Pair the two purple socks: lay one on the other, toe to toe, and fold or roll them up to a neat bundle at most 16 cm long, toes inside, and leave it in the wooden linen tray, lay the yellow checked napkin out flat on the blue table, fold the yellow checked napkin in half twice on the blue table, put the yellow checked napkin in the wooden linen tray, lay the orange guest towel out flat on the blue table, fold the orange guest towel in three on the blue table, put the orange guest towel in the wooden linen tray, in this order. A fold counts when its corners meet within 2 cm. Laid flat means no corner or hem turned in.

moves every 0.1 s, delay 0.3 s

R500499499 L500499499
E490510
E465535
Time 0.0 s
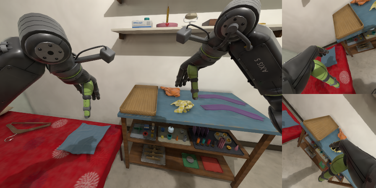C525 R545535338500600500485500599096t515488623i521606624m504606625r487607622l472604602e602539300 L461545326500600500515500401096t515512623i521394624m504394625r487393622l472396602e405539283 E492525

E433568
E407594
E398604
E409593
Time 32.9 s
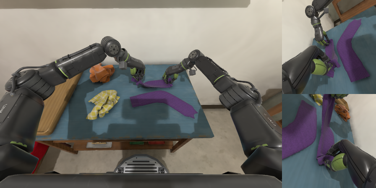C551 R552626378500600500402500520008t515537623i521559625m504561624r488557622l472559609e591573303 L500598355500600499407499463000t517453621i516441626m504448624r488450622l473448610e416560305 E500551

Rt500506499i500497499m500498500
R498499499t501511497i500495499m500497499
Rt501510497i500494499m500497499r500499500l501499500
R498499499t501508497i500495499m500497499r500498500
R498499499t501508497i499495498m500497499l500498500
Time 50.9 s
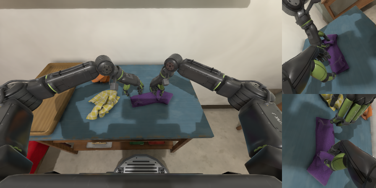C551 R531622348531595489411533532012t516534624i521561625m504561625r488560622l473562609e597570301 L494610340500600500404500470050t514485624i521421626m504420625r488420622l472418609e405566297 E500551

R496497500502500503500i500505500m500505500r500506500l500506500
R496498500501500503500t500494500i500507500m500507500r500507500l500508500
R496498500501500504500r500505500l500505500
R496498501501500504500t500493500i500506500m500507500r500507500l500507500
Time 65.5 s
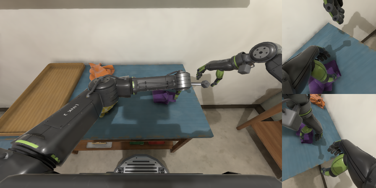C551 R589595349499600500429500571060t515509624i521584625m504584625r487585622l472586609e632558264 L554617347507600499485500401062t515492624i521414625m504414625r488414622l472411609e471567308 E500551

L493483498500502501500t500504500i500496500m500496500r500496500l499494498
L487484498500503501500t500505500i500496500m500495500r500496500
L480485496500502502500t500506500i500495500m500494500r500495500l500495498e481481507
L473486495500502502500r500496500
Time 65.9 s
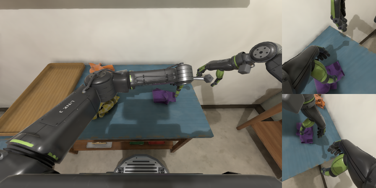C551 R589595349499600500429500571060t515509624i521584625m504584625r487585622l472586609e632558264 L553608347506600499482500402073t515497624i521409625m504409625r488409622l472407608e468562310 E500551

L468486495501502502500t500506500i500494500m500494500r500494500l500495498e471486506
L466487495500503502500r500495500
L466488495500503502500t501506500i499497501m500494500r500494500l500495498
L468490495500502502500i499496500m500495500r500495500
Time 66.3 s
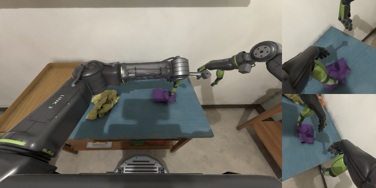C551 R589594349499600500429500571060t515509624i521584625m504584625r487585622l472586609e632558264 L544602345504600499479500402084t514503624i522404625m504404625r488404622l472403606e458555313 E500551

L474491496500502502500t501505499i500495499m500494500r500494500l500495497
L480493497500502502500t500503499
L489496498i500497499
L496498499
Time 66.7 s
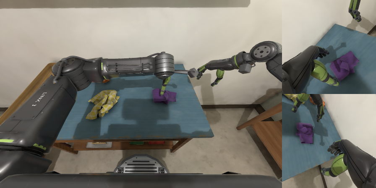C551 R589594349500600500429500571060t515509624i521584625m504584625r487585622l472586609e632558264 L529597344501600500476501403096t515510624i521397625m504396625r487395622l472398603e445554313 E500551

hold
hold
L499499499t500501500i500499500
Lt500507497i500492496m500495497r500498499
Lt500515492i500484491m500488493r500491495l499496497
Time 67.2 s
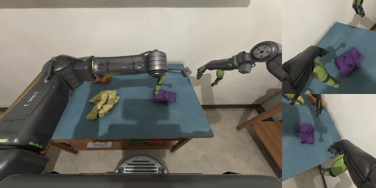C551 R589594349499600500429500571060t515509624i521584625m504584625r487585622l472586609e632558264 L526596343500600500475500403096t515512623i521394624m504394625r487393622l472395602e443553313 E500551

Lt502519488i500480487m500480487r500488492l499488491
Lt500517488i500482486m501482487r500480485l499485488
Lt499510491i500489490l499486487
Lt499505495i500494494m500494495l499492491
Lt499502497r500496497l499495494
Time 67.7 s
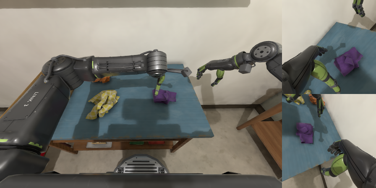C551 R589594349500600500429500571060t515509624i521584625m504584625r487585622l472586609e632558264 L526596343500600500475500403096t516529614i521378616m503378616r487383616l471387596e443553313 E500551

Lt497500499l499497496
L499500499500504500500t500495504i500506504m500505504r500505504l500501501
L498502500500511501500r500505504
L497503500499516502500t502490508i500506505m500506505r500505504l501505506e490499499
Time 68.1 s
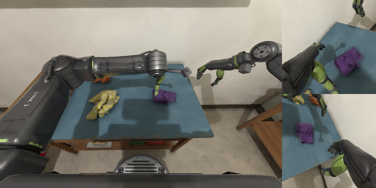C551 R589594349500600500429500571060t515509624i521584625m504584625r487585622l472586609e632558264 L526597343500600500475500403096t514536607i521370608m504369609r487370605l470377586e443553313 E500551

L497504500499518501500t501497503i500504504m500505504r500505504l501504504
L497505500499518501500t500493505i500511508m500512508r500511509l501505505
L497506499499518501500t500493504i500506504m500505504l501505504
L498505500499518501500t500492505i500513508m500512508r500513508l500510508
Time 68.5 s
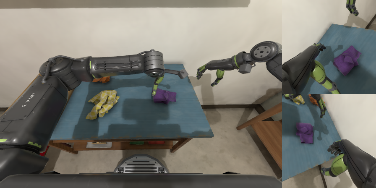C551 R589594349499600500429500571060t515509624i521584625m504584625r487585622l472586609e632558264 L526598344498600499458499409096t515529613i521376612m504375613r487375609l471382591e439554313 E500551

L497506500499518502500t500494503i500505503m500505503r500507504l500505504
L497507500499517502500t500495503i500512506m500513505r500507503l500510507
L496507500499517501500t500494504i500506503m500506503r500506502
L496507501499518501500t500493504i500511504m500511503r500512501
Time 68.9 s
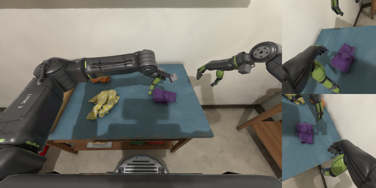C551 R589595349500600500429500571060t515509624i521584625m504584625r487585622l472586609e632558264 L525601344496600499435496424096t515521618i521387620m504386622r487388619l472390598e435555312 E500551

L497507501499518501500t500490504i500509502m500507501r500506500l500504502
L497508500499518502500t500487502i500510501m500512500r500512500l500509504e501502500
L497508499499518502500i500504500m500510500r500505500
L497507500499518501500t500488500i500510500m500512500r500512500l500502501
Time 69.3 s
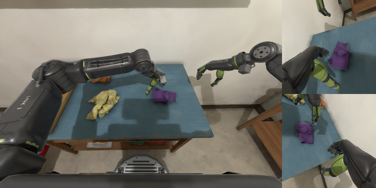C551 R589595349500600500429500571060t515509624i521584625m504584625r487585622l472586609e632558264 L524605345492600498418493444096t515513623i521398625m504398626r487399622l472398604e434558311 E500551

L497507500498517501500t500489500i500509500m500505500r500505500l501506502
L497507500499517502500t500488500i500510500m500511500r500512500l501511502
L498508499499518502500t500490500i500508500m500505500r500505500
L498508499499518501500t500489500i500510500m500512500r500512500l500512500
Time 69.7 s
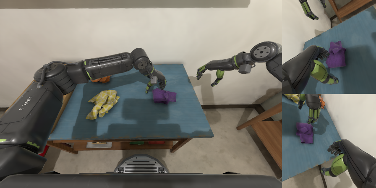C551 R589594349500600500429500571060t515509624i521584625m504584625r487585622l472586609e632558264 L523608345490599499406490468073t515499624i521410626m504411625r487410622l472405607e434560311 E500551

L499507500499518501500t500491500i500509500m500505500r500505500l500505500
L499506500499514501500t500497500m500505500r500505500l500505500
L500507499500507501500t500497500m500503500r500503500
L501508499i500503499
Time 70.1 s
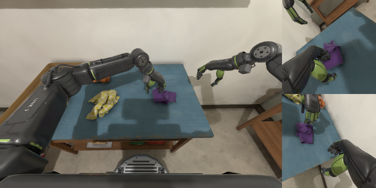C551 R589594349500600500429500571060t515509624i521584625m504584625r487585622l472586609e632558264 L522612345487599500401487494049t515485624i521422626m504421626r487421622l473420609e438563311 E500551

L501508499t500493499i500505499m500503499
L502507499t500499500i501500500m500501500
L502506499
L503504499i500497500m500499500
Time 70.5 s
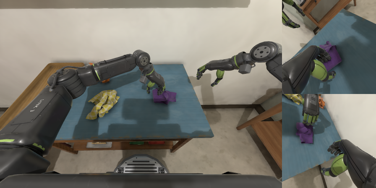C551 R589594349500600500429500571060t515509624i521584625m504584625r487585622l472586609e632558264 L523616345486599501401486504040t515481624i521427625m504425626r488424622l473423609e441565311 E500551

L505501498
L508499498e509496501
L510499499
L511499500
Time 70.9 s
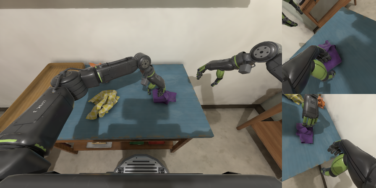C551 R589594349500600500429500571060t515509624i521584625m504584625r487585622l472586609e632558264 L525618345486599501401486504039t515480624i521426625m504426625r488425622l473423609e442566311 E500551

L511500499
L512499499
L512499499
L511500499
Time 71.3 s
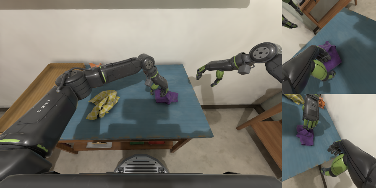C551 R589595349500600500429500571060t515509624i521584625m504584625r487585622l472586609e632558263 L529619345486599501401486504040t515480624i521426625m504426625r488425622l473423609e447565312 E500551

L511500498
L511500499
L511501499
L511502499
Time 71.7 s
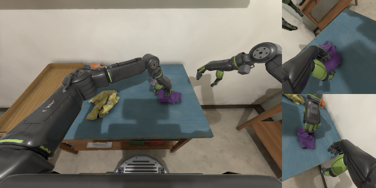C551 R589595349500600500429500571060t515509624i521584625m504584625r487585622l472586609e632558263 L535620345486599501401486503039t515480624i521426625m504426625r488425622l473423609e452566312 E500551

L511502499
L511501498
L510501498
L511502498
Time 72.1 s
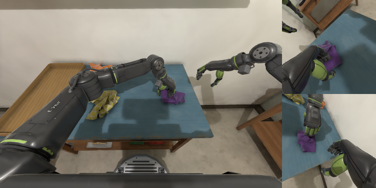C551 R589595349500600500429500571060t515509624i521584625m504584625r487585622l472586609e632558264 L540621345486599501401486504039t515480624i521426625m504426625r488425622l473423609e458566311 E500551

L511502499
L512502499m500500501
L512502498i501499501
L511502498m500499501
